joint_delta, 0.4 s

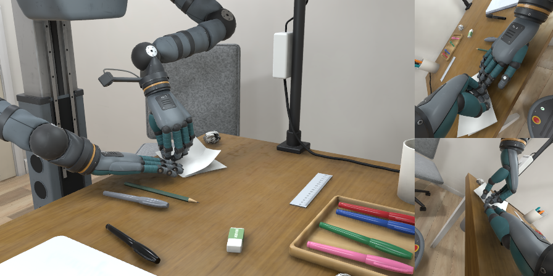R joints -15 34 -20 93 -92 42 94, 285 -109 698, 13 27 -95, 37 88 30, 30, tips 55 104 74, 27 144 96, 5 154 101, -17 145 97, -40 123 85. L joints 48 24 -106 115 11 -80 80, 281 0 757, -9 14 -99, -90 40 14, 4, tips 14 -37 125, 21 -56 125, 4 -56 125, -13 -57 121, -27 -59 110. Torso joints 754. Camera 869 -703 1085, -54 79 -30, 83 56 -2

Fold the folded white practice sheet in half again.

R509503485499461495540485t501500500i500499501m498483515r500500500 L497499499493497506500499t500500500i500500500m500500500l500500500
